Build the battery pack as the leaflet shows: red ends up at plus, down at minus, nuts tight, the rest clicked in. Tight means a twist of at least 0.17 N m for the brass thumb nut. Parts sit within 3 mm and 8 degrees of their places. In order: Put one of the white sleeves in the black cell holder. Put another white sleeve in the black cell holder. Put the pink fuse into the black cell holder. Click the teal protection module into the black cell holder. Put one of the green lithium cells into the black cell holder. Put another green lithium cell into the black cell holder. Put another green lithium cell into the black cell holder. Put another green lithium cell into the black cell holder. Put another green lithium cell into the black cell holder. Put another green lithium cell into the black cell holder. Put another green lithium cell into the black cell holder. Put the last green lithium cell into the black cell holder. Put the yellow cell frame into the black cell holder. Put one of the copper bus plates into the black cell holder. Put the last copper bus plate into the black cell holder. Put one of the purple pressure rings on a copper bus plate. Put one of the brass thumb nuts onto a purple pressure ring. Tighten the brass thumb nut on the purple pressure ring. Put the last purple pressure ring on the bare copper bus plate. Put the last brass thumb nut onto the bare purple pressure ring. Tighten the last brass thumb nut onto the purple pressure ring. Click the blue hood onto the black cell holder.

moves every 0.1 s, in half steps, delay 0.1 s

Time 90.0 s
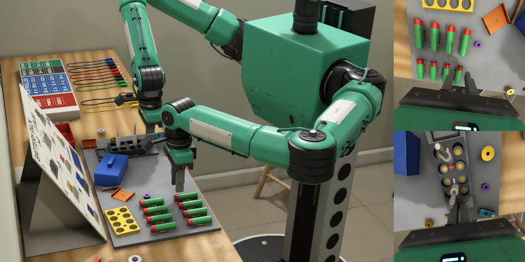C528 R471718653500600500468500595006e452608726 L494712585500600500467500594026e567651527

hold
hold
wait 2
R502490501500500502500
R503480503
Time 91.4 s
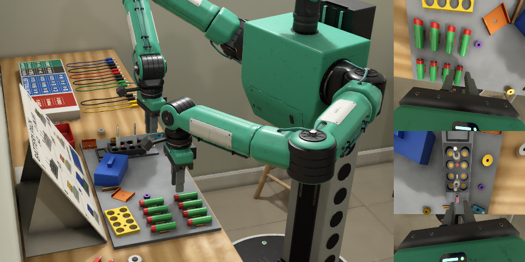C528 R471710655500600499448500585021e455605733 L494712585500600500467500594026e567651527

R506496509500466500500
R504498509500466500507e495514513
R505498511500464500500
R505498511500464500510
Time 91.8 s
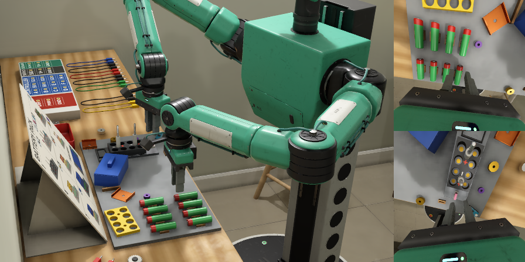C528 R472710657499600500428500569021e455607735 L494712585500600500467500594026e567651527

R505498511500466500500
R505500511502466500500
R503500512500464502500
R503498512500464502504
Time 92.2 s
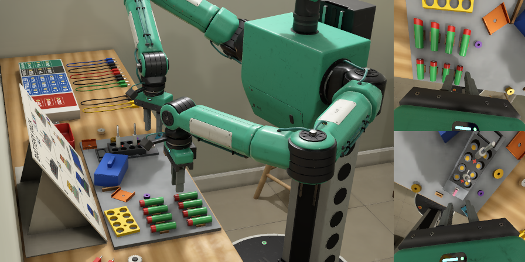C528 R473710660500600500412500548031e454608739 L494712585500600500467500594026e567651527

R505498511500466500500
R507500511500466500503
R505500511500466500500e497514513
R503498514500466500500e497514515
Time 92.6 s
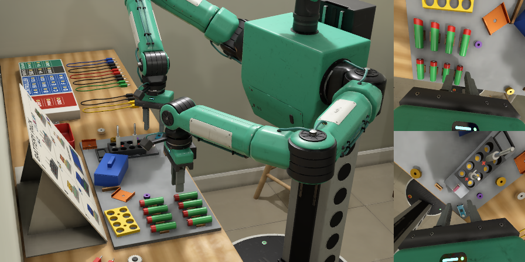C528 R473710662499600499403500523038e455609742 L494712585500600500467500594026e567651527

R503498514500464500500e499510513
R505500511500464500505e500508508
R507500511502466500500e500510508
R505498511502466501500
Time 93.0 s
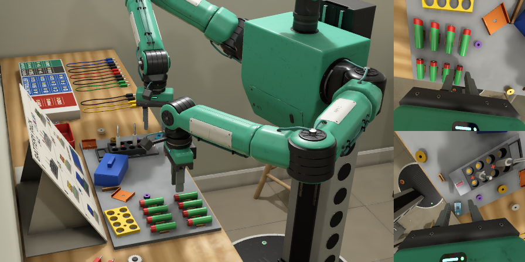C528 R474710665500600499400500497043e455612745 L494712585500600500467500594026e567651527

R505498511500464502500
R505500511500464500505
R505500511500466500500
R504498509500466500500
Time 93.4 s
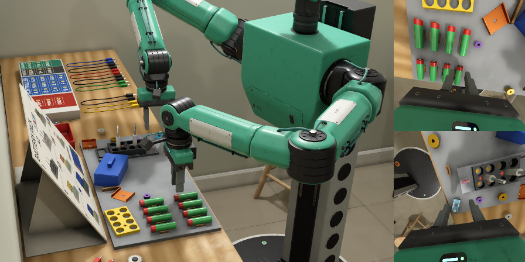C528 R474710667500600500404500471048e455613748 L494712585500600500467500594026e567651527

R506496509500466500500
R506496509500464500504
R507498511500464500500
R507500511500466500500e498512511
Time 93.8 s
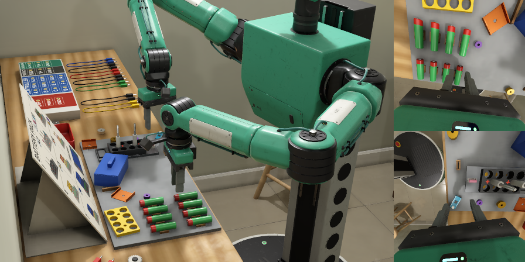C528 R475710669500600500415500447052e456614751 L494712585500600500467500594026e567651527

R506502509500466502500e498512509
R504504509500466502500
R504506507500464500500
R505508505500464500505
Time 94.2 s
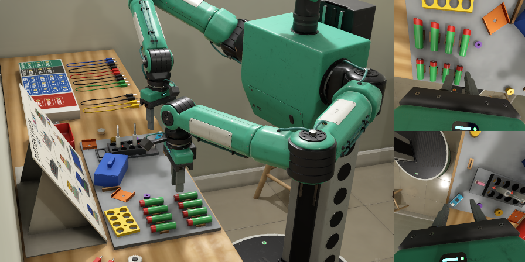C528 R476711671499600500432499427052e456616753 L494712585500600500467500594026e567651527

R505510505500466500500
R503510505500466500500
R503510505500464500497
R503510503500464502500
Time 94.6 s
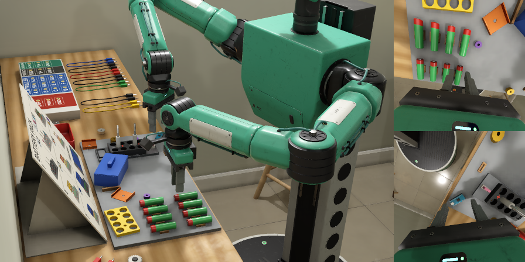C528 R476713672500600499453499412057e456617754 L494712585500600500467500594026e567651527

R503510503500468502500
R505508503500470500500e495510497
R503506503500476500500e496512499
R503506503500482500500
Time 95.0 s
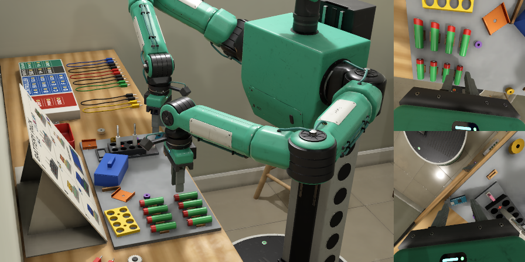C528 R476715673500600500476500403054e455619754 L494712585500600500467500594026e567651527

R503504503500488500500
R504500501500492500500
hold
R502498500
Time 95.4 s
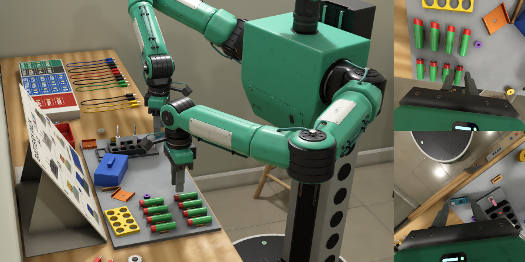C528 R476717674500600500486500401054e455619754 L494712585500600500467500594026e567651527

hold
hold
R502504500
R502508500500500500503
R502516500
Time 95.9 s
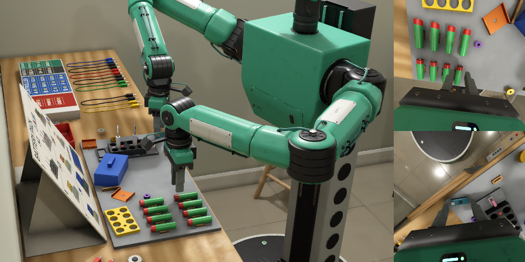C528 R476717674500600500486500401054e455620754 L494712585500600500467500594026e567651527

R502518500500500500494e493494477
R504516499e495492477
R504510499e496498482
Re496504491
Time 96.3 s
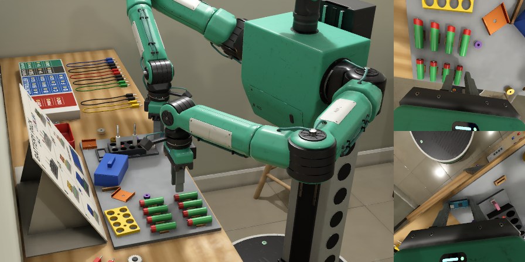C528 R476721674500600500486500401051e454619751 L494712585500600500467500594026e567651527

R502500500
hold
R502498500500500502460
R502498501502500501460
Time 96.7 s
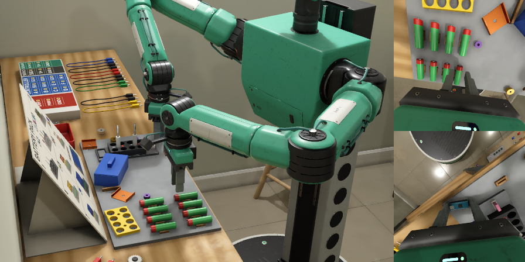C528 R476722673500600500486500401050e453619750 L494712585500600500467500594026e567651527

R502498500500500500460
R502498500500500500490
R502498501500500500490
R504498501500500500490
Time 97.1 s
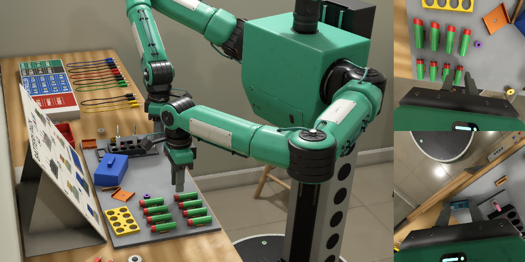C528 R476722674500600500486500401043e453619750 L494712585500600500467500594026e567651527

R504498499
hold
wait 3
R502490501
R502482501
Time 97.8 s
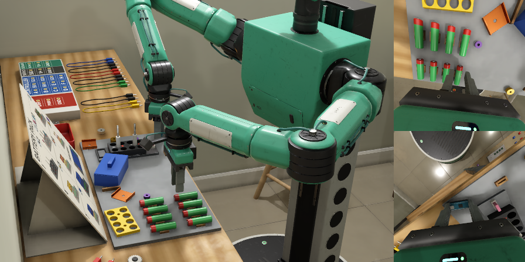C528 R476722673500600500486500401043e453619750 L494712585500600500467500594026e567651527

R502466500
R500454498500502500500
R493454496500512500500
R486466493500524500500e508494508
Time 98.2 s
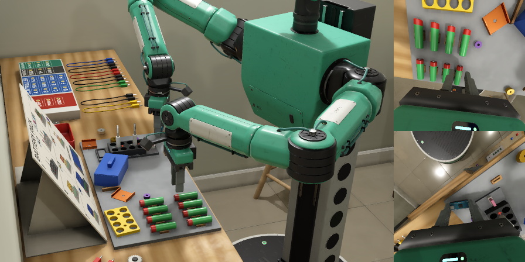C528 R476715673500600500486500401043e456616753 L494712585500600500467500594026e567651527

R480482492500532500500
R479494490500534500500
R479498490500536500500
R481498490500536502500
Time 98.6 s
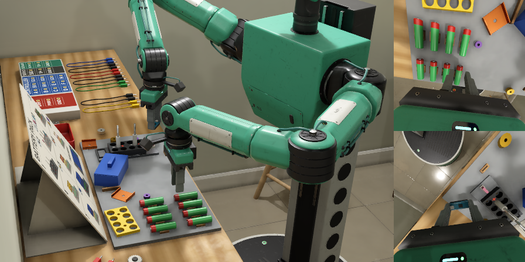C528 R472711672500600500465500406043e457615754 L494712585500600500467500594026e567651527

R480498492500534502500
R480498492500534500500
R480498492500536500500
R480498494500536500500
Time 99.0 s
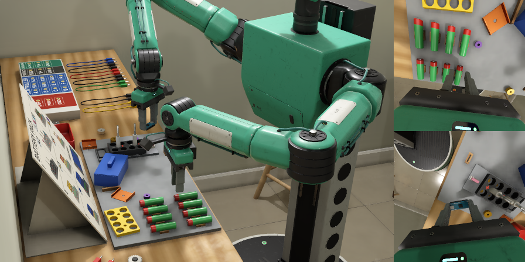C528 R467711670500600500442500418043e457614752 L494712585500600500467500594026e567651527

R478496493500536500500e497504495
R477496491500536500500
R479498490500534502500
R479498490500534502500
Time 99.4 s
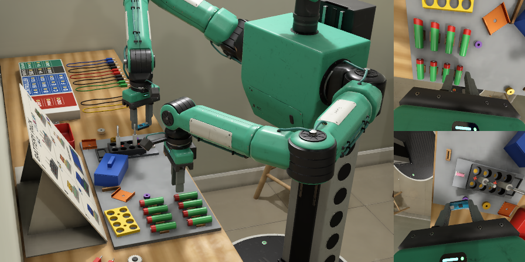C528 R462711668500600500423500437043e456614752 L494712585500600500467500594026e567651527

R480498492500536500500
R482498492498536500500
R480496492498536500500
R479496490500534500500
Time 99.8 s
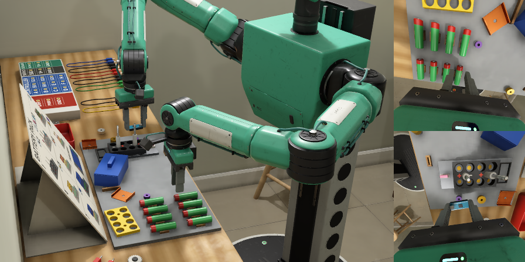C528 R457711666500600500409500459043e456613749 L494712585500600500467500594026e567651527

R479496490500534500500
R479498490500536502500
R479496490500536500500
R479496490500534500500
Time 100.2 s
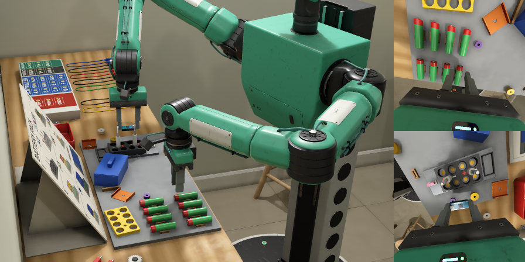C528 R452710665500600500401500484043e456612747 L494712585500600500467500594026e567651527

R477496491500534500500e493502489
R478496493500536500500
R478496493498536500500
R480498492500534502500
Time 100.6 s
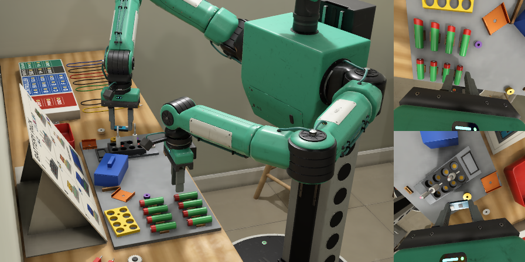C528 R447710663500600500401500511043e455611745 L494712585500600500467500594026e567651527

R479496490500536502500
R479496490500536500500
R479496490500536500500
R481498490500534500500
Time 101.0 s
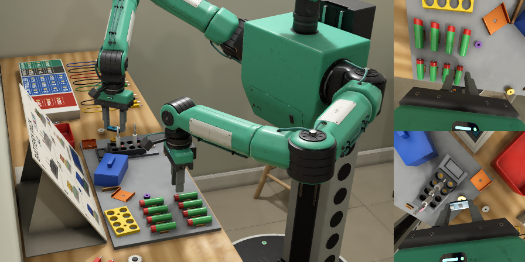C528 R442710661500600500407500536043e455610742 L494712585500600500467500594026e567651527

R483498488500534500500
R486498485500536500500
R489498480499536502500
R490500476499534502500
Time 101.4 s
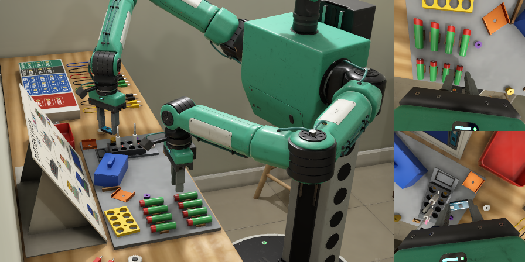C528 R438710658500600500420500559043e454609738 L494712585500600500467500594026e567651527

R493500471500534500500
R499500467500536500500
R500498465500536500500
R502498463500534500500
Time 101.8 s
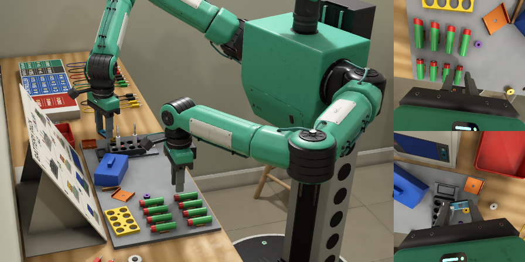C528 R436710652500600500438500578043e453607731 L494712585500600500467500594026e567651527

R500500465498532500500e490514467
R499504469498530500500e485526479
R498508476500526500500e487524478
R500510482500520500500
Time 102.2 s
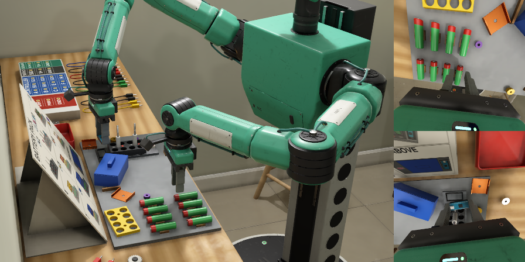C528 R435711645500600500459500591043e452609724 L494712585500600500467500594026e567651527

R502516489500512500500
R501520494498506500500
R501520498
R502516501
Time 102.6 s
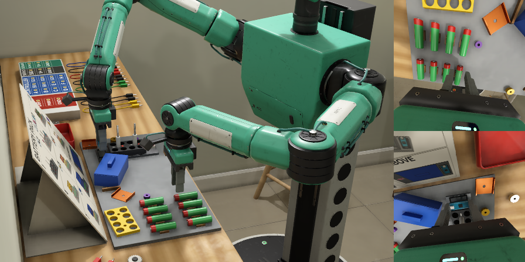C528 R435714642500600500468500595043e450611721 L494712585500600500467500594026e567651527

R502508501
hold
hold
hold
hold
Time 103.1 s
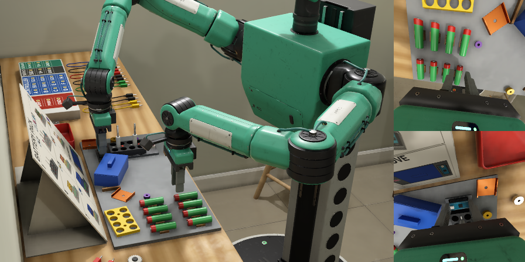C528 R435717642500600499469501595043e450612720 L494712585500600500467500594026e567651527

hold
R504502499502500500500
R504504499
R504506499
R504504501
R504504501
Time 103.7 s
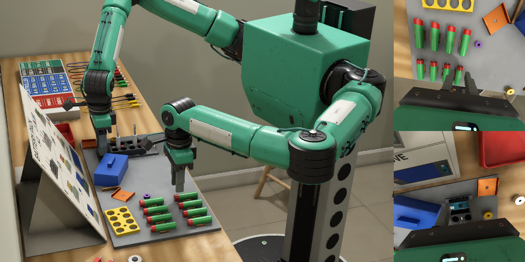C528 R435718642500600500469500595043e450612719 L494712585500600500467500594026e567651527

R504504501
hold
R502502501
R502504501
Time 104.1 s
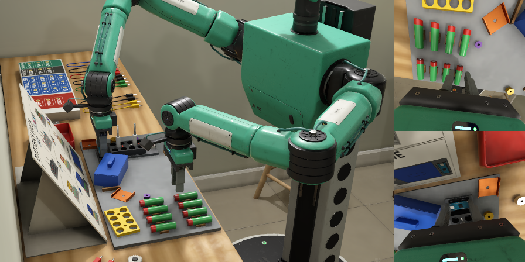C528 R435719642500600500469500595043e450612719 L494712585500600500467500594026e567651527

R502506501
hold
R502504500
R504506499
hold
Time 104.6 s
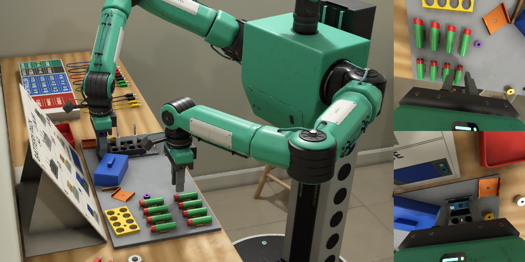C528 R435719642500600500469500595043e449613718 L494712585500600500467500594026e567651527

R504508499
R504510501
R504512501
R504514501
R504516499
hold
R504518499
hold
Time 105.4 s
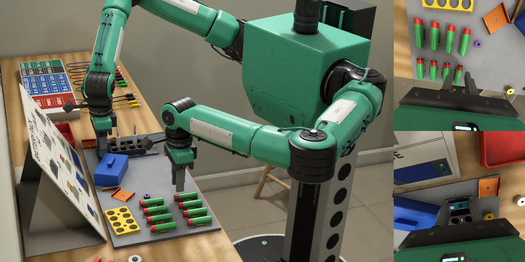C528 R435719642500600500469500595043e449613718 L494712585500600500467500594026e567651527

R502500500
hold
hold
hold
hold
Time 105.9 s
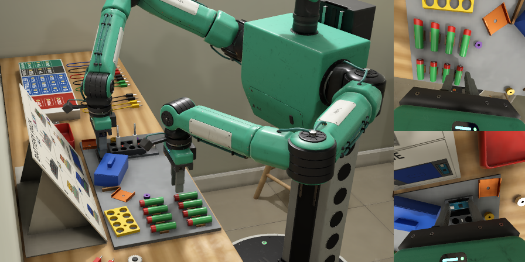C528 R435719641500600500469500595043e449613718 L494712585500600500467500594026e567651527

hold
R502498500
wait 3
R502498501500500500515
R502498501500500500506
